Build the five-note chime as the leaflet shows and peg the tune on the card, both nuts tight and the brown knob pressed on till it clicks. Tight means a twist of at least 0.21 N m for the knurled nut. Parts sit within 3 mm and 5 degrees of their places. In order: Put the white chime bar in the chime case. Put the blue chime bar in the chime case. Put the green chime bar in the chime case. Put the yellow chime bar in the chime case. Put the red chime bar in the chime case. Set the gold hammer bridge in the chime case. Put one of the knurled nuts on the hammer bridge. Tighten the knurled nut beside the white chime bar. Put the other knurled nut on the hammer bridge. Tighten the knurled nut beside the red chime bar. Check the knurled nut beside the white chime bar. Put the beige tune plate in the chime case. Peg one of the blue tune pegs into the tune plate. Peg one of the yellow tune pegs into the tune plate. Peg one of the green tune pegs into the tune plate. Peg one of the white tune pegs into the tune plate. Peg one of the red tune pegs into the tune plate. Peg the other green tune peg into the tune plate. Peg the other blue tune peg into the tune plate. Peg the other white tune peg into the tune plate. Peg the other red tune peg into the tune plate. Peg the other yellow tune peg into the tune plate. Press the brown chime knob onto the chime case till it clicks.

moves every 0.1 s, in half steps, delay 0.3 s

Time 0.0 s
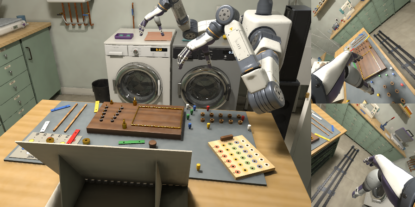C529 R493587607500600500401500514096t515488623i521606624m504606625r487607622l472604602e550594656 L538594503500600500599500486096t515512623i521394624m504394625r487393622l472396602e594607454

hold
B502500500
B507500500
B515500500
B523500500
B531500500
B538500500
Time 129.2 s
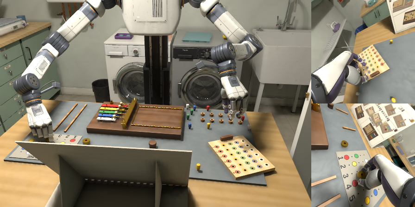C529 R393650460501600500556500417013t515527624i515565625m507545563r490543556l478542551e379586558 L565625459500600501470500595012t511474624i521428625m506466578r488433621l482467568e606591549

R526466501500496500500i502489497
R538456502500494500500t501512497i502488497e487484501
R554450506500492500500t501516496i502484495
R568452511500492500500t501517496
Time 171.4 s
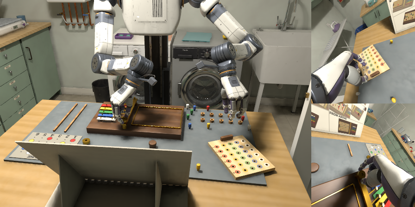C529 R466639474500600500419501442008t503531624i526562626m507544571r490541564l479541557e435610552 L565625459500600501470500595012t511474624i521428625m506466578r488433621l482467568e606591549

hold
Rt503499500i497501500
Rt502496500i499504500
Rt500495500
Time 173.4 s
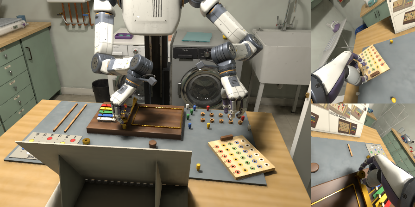C529 R466639474500600500419501442008t503531624i526563626m507544571r490541564l479541557e435610552 L565625459500600501470500595012t511474624i521428625m506466578r488433621l482467568e606591549

Rt505499500i496500500
Rt502497500i498503500
Rt501495500i499504500
Rt498497500i503503500
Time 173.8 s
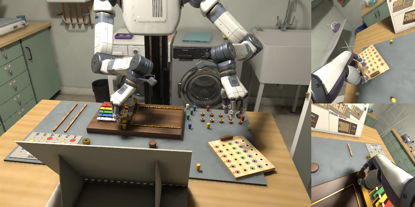C529 R466639474500600500419501442013t513527624i517566625m507544571r490541564l479541557e435610552 L565625459500600501470500595012t511474624i521428625m506466578r488433621l482467568e606591549

Rt491499500i508501500
Rt486504500i514496500
Rt485508500i514493500
Rt491509500i509492500
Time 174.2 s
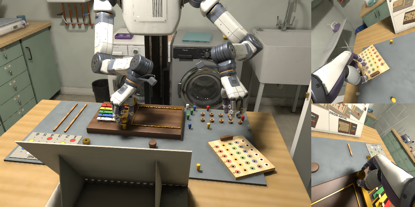C529 R466639474500600500419501442019t514523624i517570626m507544571r490541564l479541557e435610552 L565625459500600501470500595012t511474624i521428625m506466578r488433621l482467568e606591549

Rt499509500i501491499
Rt506510499i495490498
Rt508510499i493490497
Rt509506500i495493498
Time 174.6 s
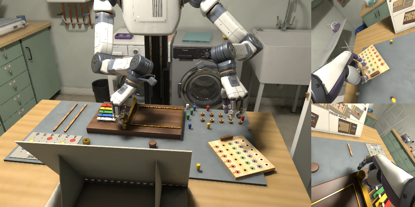C529 R466639474500600500419501442010t498529625i532564626m507544571r490541564l479541557e435610552 L565625459500600501470500595012t511474624i521428625m506466578r488433621l482467568e606591549

Rt509505500i495494498
R500500500t510505499
Rt511505498i494494497
Rt511505498i493494497
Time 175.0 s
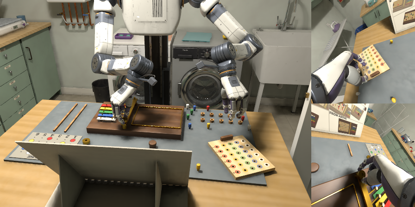C529 R466639474500600500419501442003t501534625i529560626m507544571r490541564l479541557e435610552 L565625459500600501470500595012t511474624i521428625m506466578r488433621l482467568e606591549

Rt512506498i492494497
Rt511508498i493492497
Rt510509498i494491498
Rt509510498
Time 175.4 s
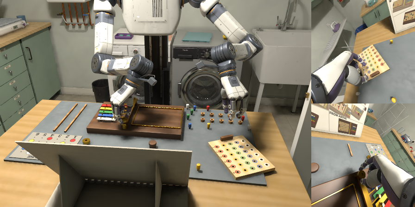C529 R466639474500600500419501442009t505530624i525563626m507544571r490541564l479541557e435610552 L565625459500600501470500595012t511474624i521428625m506466578r488433621l482467568e606591549

Rt504498500i498501500
Rt502495499i500504499
Rt499495499i501504499
Rt494498500i506502500
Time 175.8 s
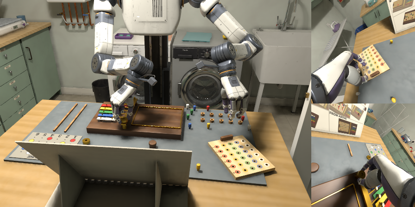C529 R466639474500600500419500442013t515527625i515566626m507544571r490541564l479541557e435610552 L565625459500600501470500595012t511474624i521428625m506466578r488433621l482467568e606591549

Rt487502500i512498500
Rt484507500i515494500
Rt488509500i511492500
Rt496509500i504492500
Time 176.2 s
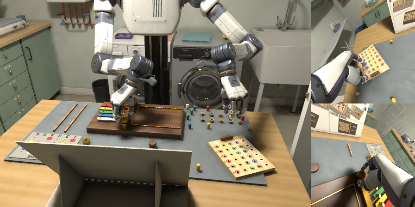C529 R466639474500600500419501442019t512523624i519570626m507544571r490541564l479541557e435610552 L565625459500600501470500595012t511474624i521428625m506466578r488433621l482467568e606591549

Rt504510500i497490499
Rt508510499i494489497
Rt509506500i495492498
Ri495493498
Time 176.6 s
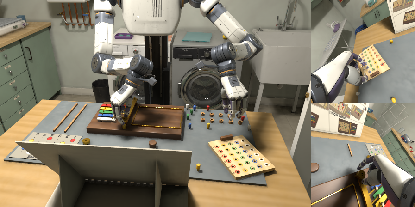C529 R466639474500600500419501442005t498532624i532561626m507544571r490541564l479541557e435610552 L565625459500600501470500595012t511474624i521428625m506466578r488433621l482467568e606591549

Rt509505499i494494497
Rt510505499i493494497
R500502500t511505498i493494497
Rt512506498i493494497
Rt512507498i493493497
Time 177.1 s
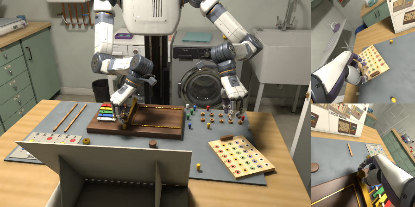C529 R466639474500600500419501442005t501533625i529560626m507544571r490541564l479541557e435610552 L565625459500600501470500595012t511474624i521428625m506466578r488433621l482467568e606591549

Rt511508498i494492498
Rt509509498i495491498
Rt505499500i497500500
Rt502496500i498503500
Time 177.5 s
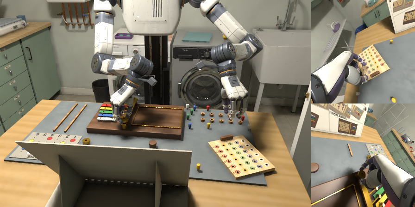C529 R466639474500600500419501442012t508528624i521565626m507544571r490541564l479541557e435610552 L565625459500600501470500595012t511474624i521428625m506466578r488433621l482467568e606591549

Rt501495500i500504500
Rt497497500i504503500
Rt490500500i510500500
Rt484505500i514495500
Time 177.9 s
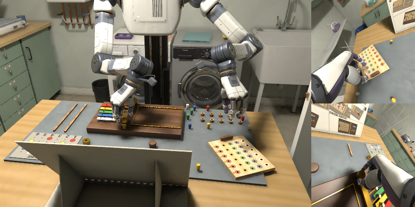C529 R466639474500600500419500442014t515526625i515567626m507544571r490541564l479541557e435610552 L565625459500600501470500595012t511474624i521428625m506466578r488433621l482467568e606591549

Rt485508499i514492499
Rt492509499i507492499
Rt501510500i499491499
Rt507510500i494490498
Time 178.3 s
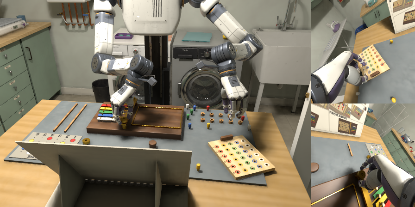C529 R466639474500600500419501442017t506524625i525568626m507544571r490541564l479541557e435610552 L565625459500600501470500595012t511474624i521428625m506466578r488433621l482467568e606591549

Rt508510500i494490498
Rt509505500i495493498
Ri495494498
Rt510505499i494494497
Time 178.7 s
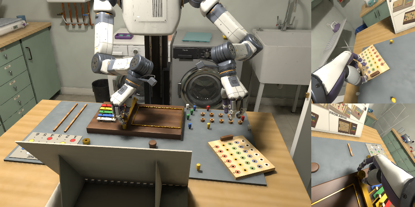C529 R466639474500600500419501442003t499534625i530559625m507544571r490541564l479541557e435610552 L565625459500600501470500595012t511474624i521428625m506466578r488433621l482467568e606591549

Rt511505498i494494497
Rt512505498i493494497
Rt512506498i493493497
Rt511508498i493492497
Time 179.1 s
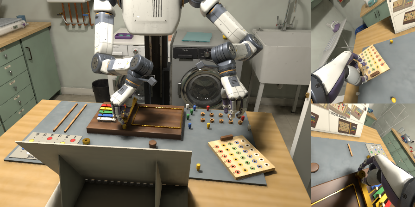C529 R466639474500600500419501442005t502532625i527561626m507544571r490541564l479541557e435610552 L565625459500600501470500595012t511474624i521428625m506466578r488433621l482467568e606591549

Rt510509497i495491497
hold
Rt503498500i498502500
Rt501495500i499505500
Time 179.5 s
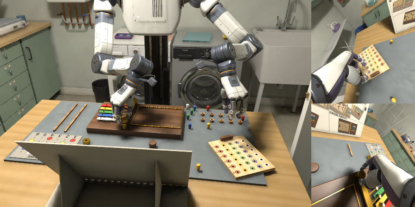C529 R466639474500600500419501442012t510528625i519565626m507544571r490541564l479541557e435610552 L565625459500600501470499595012t511474624i521428625m506466578r488433621l482467568e606591549

Rt499496500i501504500
Rt493498500i507502500
Rt487503500i513497500
Rt484507500i515493500
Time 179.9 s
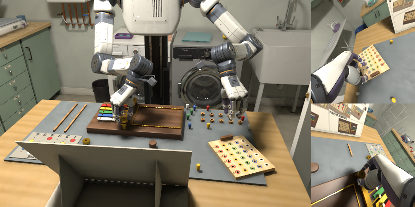C529 R466639474500600500419501442016t515525624i515568626m507544571r490541564l479541557e435610552 L565625459500600501470500595012t511474624i521428625m506466578r488433621l482467568e606591549

Rt489509500i510492500
Rt498509500i503491499
Rt505510499i496490498
Rt509510499i494490497
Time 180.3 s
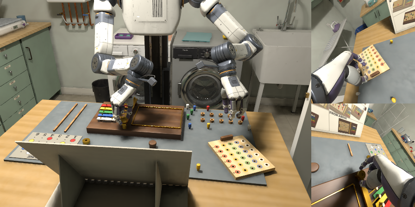C529 R466639474500600500419501442015t502526625i528567626m507544571r490541564l479541557e435610552 L565625459500600501470500595012t511474624i521428625m506466578r488433621l482467568e606591549

Rt509506500i495493498
Ri495494498
Rt509505499i494494498
Rt510505499i493494498
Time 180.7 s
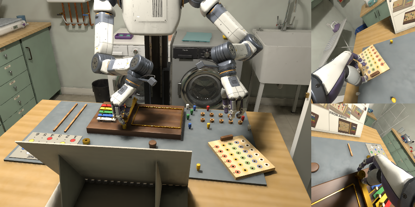C529 R466639474500600500419501442003t500534624i530559625m507544571r490541564l479541557e435610552 L565625459500600501470500595012t511474624i521428625m506466578r488433621l482467568e606591549

Rt511505498i493494497
Rt512506498i493493497
Rt512508498i494493497
Rt511509497i495492497
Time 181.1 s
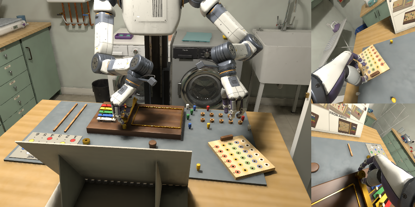C529 R466639474500600500419501442007t503531625i526562626m507544571r490541564l479541557e435610552 L565625459500600501470500595012t511474624i521428625m506466578r488433621l482467568e606591549

Ri496491497
Rt504499500i497501500
Rt501496500i498504500
Rt500495500i500504500
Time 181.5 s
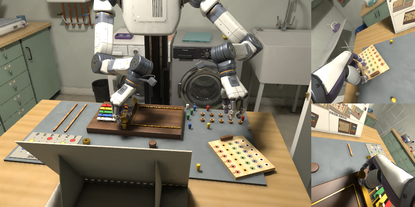C529 R466639474500600500419501442013t511527625i518566626m507544571r490541564l479541557e435610552 L565625459500600501470500595012t511474624i521428625m506466578r488433621l482467568e606591549

Rt495497500i504502500
Rt489501500i511499500
Rt485506500i515494500
Rt486508500i513493500
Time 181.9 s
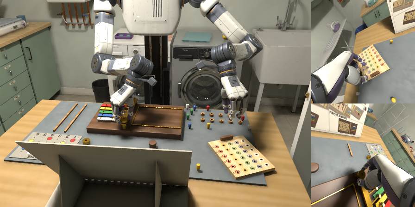C529 R466639474500600500419501442018t515524624i515569626m507544571r490541564l479541557e435610552 L565625459500600501470500595012t511474624i521428625m506466578r488433621l482467568e606591549

Rt494509500i506492500
Rt503510500i498491499
Rt509511499i494489498
Rt509507500i494492498
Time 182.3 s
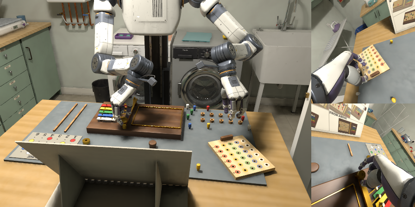C529 R466639474500600500419501442013t499527625i531565626m507544571r490541564l479541557e435610552 L565625459500600501470500595012t511474624i521428625m506466578r488433621l482467568e606591549

Rt509505500
Rt509505499i495494497
Rt510505499i494494497
Rt511505498i493494497
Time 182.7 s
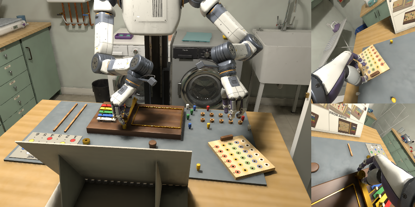C529 R466639474500600500419501442003t500534625i530559626m507544571r490541564l479541557e435610552 L565625459500600501470500595012t511474624i521428625m506466578r488433621l482467568e606591549

Rt512506498i493494497
Rt512507498i493493497
Rt511508497i494492497
Rt509509497i495491497
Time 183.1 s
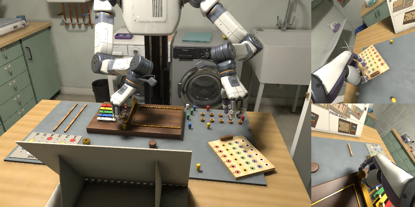C529 R466639474500600500419501442008t504531625i526562626m507544571r490541564l479541557e435610552 L565625459500600501470500595012t511474624i521428625m506466578r488433621l482467568e606591549

Rt504499500i496500500
Rt502497500i498503500
Rt501495500i500505500
Rt498497500i503503500
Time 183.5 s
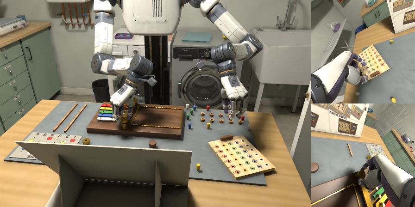C529 R466639474500600500419501442013t512527624i518566626m507544571r490541564l479541557e435610552 L565625459500600501470500595012t511474624i521428625m506466578r488433621l482467568e606591549

Rt491499500i508500500
Rt485504500i513496500
Rt485508500i514493500
Rt491509500i509492500
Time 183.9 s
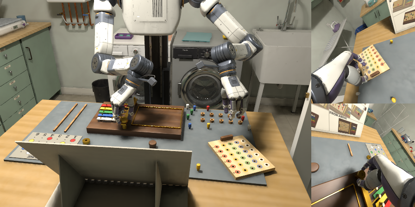C529 R466639474500600500419501442019t515523624i516570626m507544571r490541564l479541557e435610552 L565625459500600500470500595012t511474624i521428625m506466578r488433621l482467568e606591549

Rt500510500i502491499
Rt506510499i495490498
Rt508510499i493490497
Rt509506500i495493498
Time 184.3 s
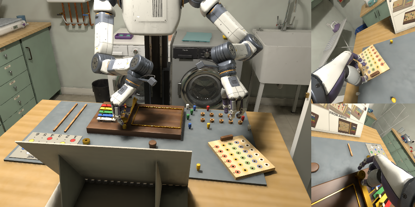C529 R466639474500600500419501442010t498529625i532564626m507544571r490541564l479541557e435610552 L565625459500600501470500595012t511474624i521428625m506466578r488433621l482467568e606591549

Rt509505500i495494498
Rt510505499i495494498
Rt511505498i494494497
Rt511505498i493494497
